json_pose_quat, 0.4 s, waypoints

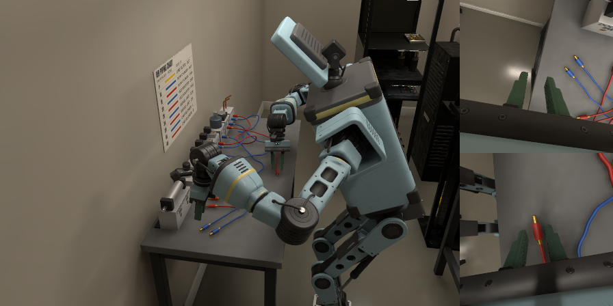R 311 -123 32, -8 42 -91, 99 17 -1, 28. L 486 446 187, 17 0 -99, 2 -100 0, 28. Base. Camera 148 1340 916, 22 -85 -48, -97 -23 -4
{"right": {"position": [0.311, -0.123, 0.032], "rotation": [0.168, -0.631, -0.745, -0.138], "gripper": 0.028}, "left": {"position": [0.486, 0.446, 0.187], "rotation": [0.000, 0.996, 0.009, 0.084], "gripper": 0.028}, "base": [0.000, 0.000, 0.000]}

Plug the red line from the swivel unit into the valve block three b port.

{"right": {"position": [0.311, -0.123, 0.014], "rotation": [0.164, -0.628, -0.748, -0.138], "gripper": 0.002}}
